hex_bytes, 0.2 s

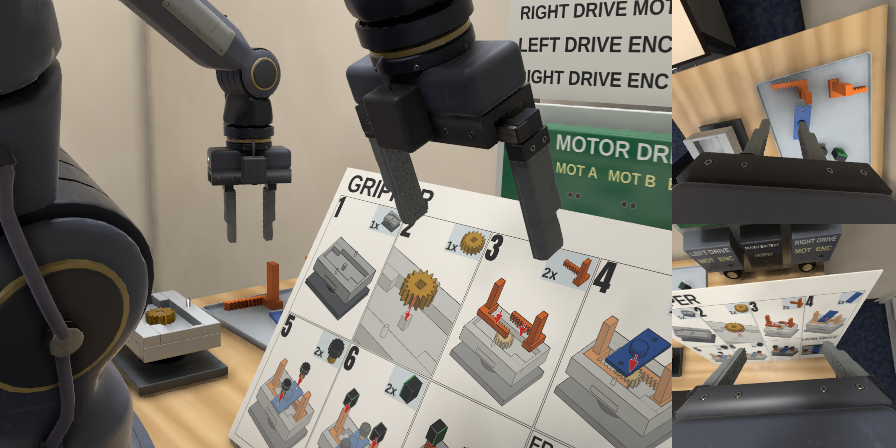R 94 108 495, 33 91 26, 61 0 -79, 110. L -120 248 1032, 0 100 0, 96 0 29, 41. Base. Camera 379, 0 22 98, 100 -1 0

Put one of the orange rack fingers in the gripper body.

8008008008008008000008A18BE87B8047F567C9FD800800800
